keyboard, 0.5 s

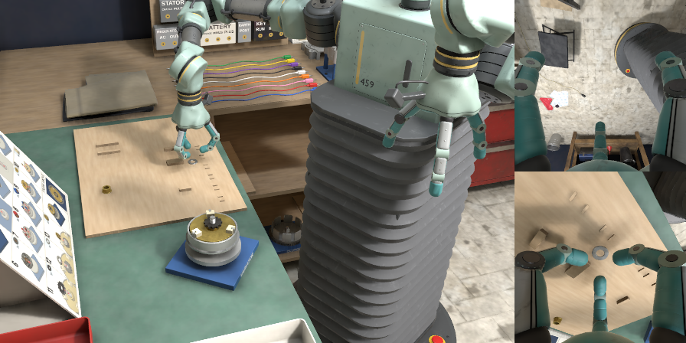R -153 784 1299, 0 100 0, 57 0 -82, 36, tips 0 -26 132, 23 13 132, -23 13 132. L 286 468 770, 0 100 0, -73 0 68, 142, tips 0 82 147, 71 -41 147, -71 -41 147. Base. Camera 1601, 1 54 84, 100 -2 0

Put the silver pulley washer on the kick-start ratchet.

R> f25
